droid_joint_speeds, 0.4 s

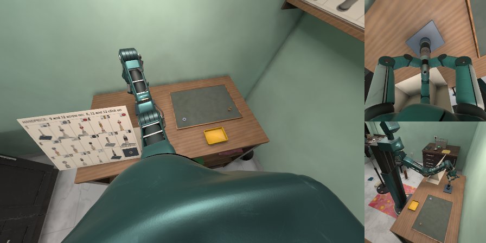R joints 0 53 77 11 -91 167, 669 25 982, 0 0 -100, -96 -30 0, 16, tips 0 -16 137, 14 8 137, -14 8 137. Torso joints 614. Base. Camera 98 -24 1494, 48 -19 -86, -36 -93 0

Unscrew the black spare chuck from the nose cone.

[0.11, 0.11, -0.25, 0.65, -0.16, -0.90, 1.00, 0.000, 0.018, -0.015, -0.025, -0.014, -0.022, 0.026, -0.017, -0.022, 0.000, 0.000, 0.000, 0.000]
